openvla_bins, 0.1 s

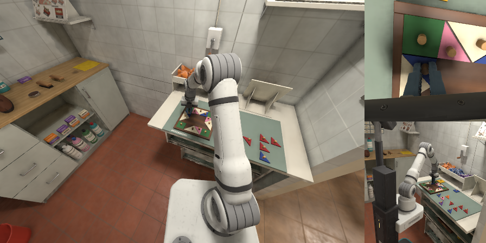R 50 -69 878, 1 65 76, 99 12 -11, 11. Base. Camera 662, 0 -65 -76

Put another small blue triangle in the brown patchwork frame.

128 128 128 128 128 128 57 128 128 128
